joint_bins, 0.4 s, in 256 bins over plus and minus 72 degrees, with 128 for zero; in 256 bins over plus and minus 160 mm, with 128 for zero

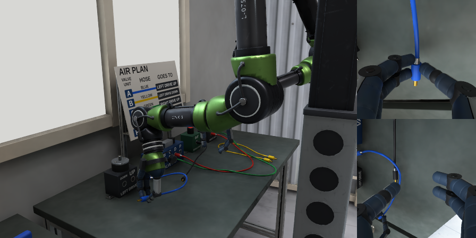R joints -50 -42 117 -45 -26 -121, 259 -74 151, 24 19 -95, -86 -40 -30, 45, tips 0 -32 146, 12 31 147, -12 30 146. L joints -7 -14 94 -14 -106 -16, 343 219 70, 23 2 -97, -89 41 -20, 6, tips 0 12 144, 12 -10 146, -12 -12 146. Torso joints 830. Base. Camera -152 847 516, 50 -83 -25, -86 -51 -2

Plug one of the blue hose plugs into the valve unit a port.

128 128 128 128 128 128 91 128 128 128 128 128 128 128 128 128 149 124 134 110 137 103 0 128 128 128 128 128 128 128 128 128 128 128 128 128
